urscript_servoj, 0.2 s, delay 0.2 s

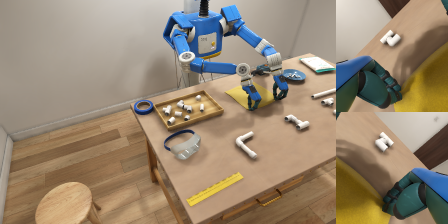R joints 71 35 -58 68 -131 68 -132, 747 -98 776, 0 0 -100, 100 1 0, 0, tips 14 35 124, 22 49 125, 5 49 124. L joints 64 28 -41 69 36 -76 41, 743 96 776, 0 0 -100, -100 -1 0, 0, tips 15 -34 124, 21 -48 125, 4 -48 125. Torso joints 423. Base. Camera 1460 -918 1571, -71 31 -63, 42 90 -4
servoj([1.2432, 0.6066, -1.0126, 1.1883, -2.2848, 1.1788, -2.3083]) # right
rq_move(255) # right
set_thumb([0.014, 0.035, 0.124]) # right
set_index([0.022, 0.049, 0.125]) # right
set_middle([0.005, 0.049, 0.124]) # right
servoj([1.1088, 0.4866, -0.7194, 1.1989, 0.6263, -1.3221, 0.7229]) # left
rq_move(255) # left
set_thumb([0.015, -0.034, 0.124]) # left
set_index([0.021, -0.048, 0.125]) # left
set_middle([0.004, -0.048, 0.125]) # left
set_torso([0.423])
set_base([0.000, 0.000, 0.0000])

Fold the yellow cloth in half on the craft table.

servoj([1.2400, 0.7336, -0.9952, 1.4724, -2.3105, 1.2802, -2.1850]) # right
set_thumb([0.016, 0.052, 0.119]) # right
set_index([0.020, 0.040, 0.120]) # right
set_middle([0.005, 0.045, 0.123]) # right
servoj([1.0611, 0.5809, -0.6841, 1.4928, 0.5981, -1.4578, 0.8282]) # left
set_thumb([0.016, -0.050, 0.118]) # left
set_index([0.020, -0.039, 0.121]) # left
set_middle([0.005, -0.044, 0.122]) # left
